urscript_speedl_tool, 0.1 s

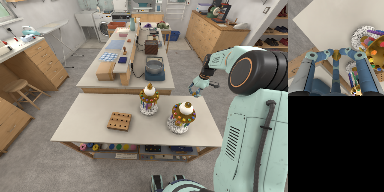R 365 531 493, 1 100 1, -89 1 -47, 20, tips 0 -16 146, 16 9 146, -17 9 146. Base. Camera 742, 0 75 66, 100 0 0

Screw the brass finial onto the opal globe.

speedl(in_tool([0.044, 0.151, -0.175, 0.03, -0.03, -0.68]), a=5)
rq_move(247)
set_thumb([0.000, 0.000, 0.000])
set_index([0.000, 0.000, 0.000])
set_middle([0.000, 0.000, 0.000])
set_base([0.000, 0.000, 0.00])
